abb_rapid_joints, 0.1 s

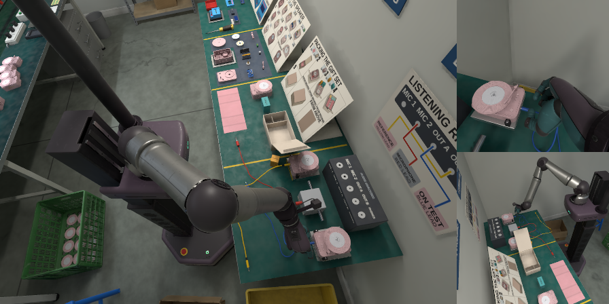R joints 40 71 32 98 52 -52 -4, 587 -208 88, 44 4 -90, 9 -100 0, 10, tips 17 29 107, 18 64 108, 7 43 74, -10 40 66, -21 39 60. Torso joints 881. Base. Camera 402 -338 997, -12 49 -87, 99 4 -11
MoveAbsJ [39.9,70.7,32.0,97.9,52.2,-52.5,-4.1], vmax, fine, tool0;
g_MoveTo 9.6;
Set_thumb [17.0,29.3,106.6];
Set_index [17.7,64.5,107.8];
Set_middle [6.6,43.3,73.6];
Set_ring [-9.8,40.1,66.3];
Set_little [-21.0,38.9,59.7];
Set_torso [880.9];
Set_base [0.0,0.0,0.0];

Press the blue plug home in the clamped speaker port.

MoveAbsJ [39.7,72.0,31.9,96.8,51.7,-52.6,-4.1], vmax, fine, tool0;
g_MoveTo 9.8;
Set_thumb [17.0,29.2,106.6];
Set_index [17.5,64.3,107.9];
Set_middle [6.6,43.3,73.7];
Set_ring [-9.8,40.2,65.5];
Set_little [-20.8,38.9,59.9];
Set_torso [879.5];
